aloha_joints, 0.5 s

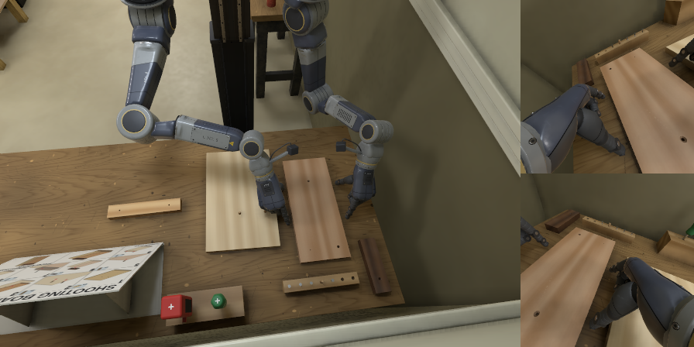R joints 7 66 -94 78 30 -56 96, 528 125 21, 0 39 -92, 100 0 0, 72, tips 15 -12 123, 15 106 124, 6 43 74, -10 40 66, -21 39 59. L joints 45 25 -24 90 33 -80 -9, 526 315 23, 1 -26 -97, -100 -4 0, 72, tips 15 12 123, 15 -105 124, 6 -44 75, -10 -40 66, -21 -39 60. Torso joints 605. Base. Camera 820 -2 819, -46 7 -89, 10 99 2
[0.782, 0.436, -0.412, 1.573, 0.572, -1.394, -0.161, 0.75, 0.015, 0.012, 0.123, 0.015, -0.105, 0.124, 0.006, -0.044, 0.075, -0.010, -0.040, 0.066, -0.021, -0.039, 0.060, 0.115, 1.143, -1.634, 1.370, 0.519, -0.979, 1.674, 0.75, 0.015, -0.012, 0.123, 0.015, 0.106, 0.124, 0.006, 0.043, 0.074, -0.010, 0.040, 0.066, -0.021, 0.039, 0.059, 0.605, 0.000, 0.000, 0.000]

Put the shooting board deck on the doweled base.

[0.748, 0.395, -0.432, 1.595, 0.535, -1.358, -0.124, 0.75, 0.015, 0.012, 0.123, 0.015, -0.106, 0.124, 0.006, -0.043, 0.074, -0.010, -0.040, 0.066, -0.021, -0.039, 0.060, 0.043, 1.132, -1.621, 1.304, 0.495, -0.971, 1.706, 0.75, 0.015, -0.012, 0.123, 0.015, 0.106, 0.124, 0.006, 0.043, 0.074, -0.010, 0.040, 0.066, -0.021, 0.039, 0.059, 0.605, 0.000, 0.000, 0.000]
